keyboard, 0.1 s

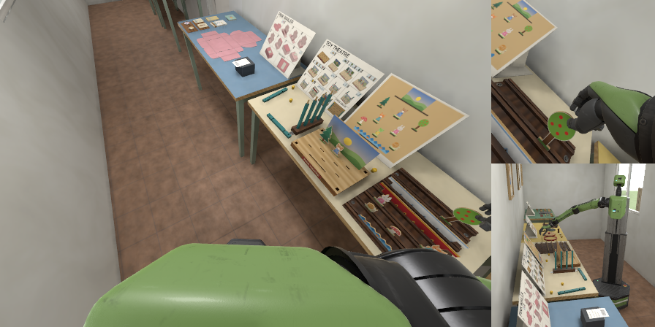R 832 594 133, 29 94 20, 67 -35 66, 18, tips 15 43 123, 21 78 126, 4 74 126, -9 33 67. Base. Camera 1539, 0 86 51, 100 0 0

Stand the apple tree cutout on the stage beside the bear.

> f1
